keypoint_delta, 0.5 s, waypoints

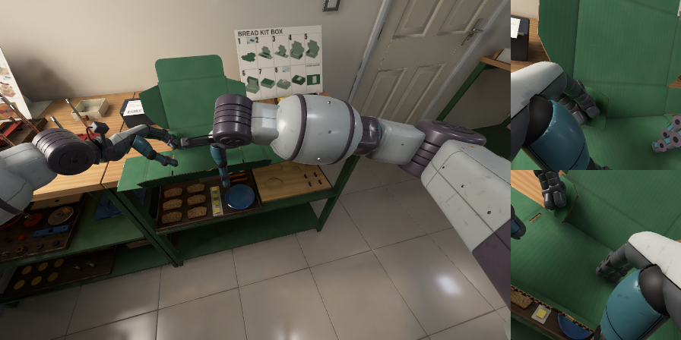R -106 442 434, -5 100 -5, -28 3 96, 119, tips 21 -15 152, 30 127 154, 6 131 154. L -264 414 471, 72 67 16, 21 0 -98, 74, tips 21 -11 153, 29 -105 155, 6 -106 154. Base. Camera 1318, 0 73 69, 100 0 0

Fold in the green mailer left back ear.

R500513504500491492501506481t500501501i500501500m502494502 L440500460499500504501500496t500500500i501500500m500500500 B500500500
